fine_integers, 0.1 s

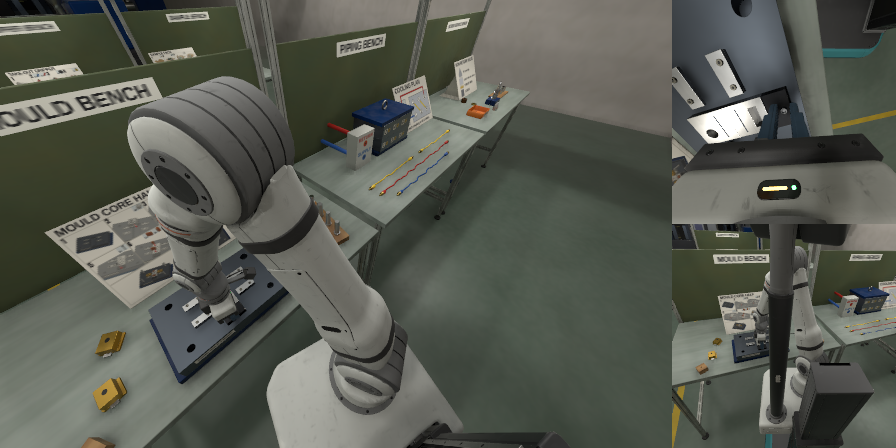R 353 246 82, 1 1 -100, -100 -9 -1, 16. Base. Head -29 47. Camera -7 112 714, 60 -33 -73, -48 -88 0
35261,24631,8215,-23106,21090,-103,1647,0,0,0,-5008,8182

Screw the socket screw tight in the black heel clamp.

35311,24505,8097,-27455,15148,-84,1625,1,0,-3,-4997,8200
